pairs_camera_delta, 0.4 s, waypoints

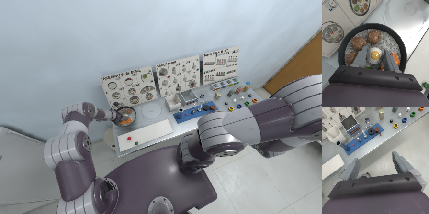R 392 109 632, 7 -13 99, 99 8 -6, 94. L -288 67 943, 40 6 91, 76 54 -37, 47. Base. Camera 884, 0 -56 -83

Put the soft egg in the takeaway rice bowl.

R: position x=+0 y=+0 z=+0 rotation rx=+0.1 ry=+0.0 rz=+0.0 | L: position x=+0 y=+0 z=+0 rotation rx=+0.1 ry=-0.1 rz=+0.0 grip=-1 | base forward=+0 left=+0 turn_left=+0.0
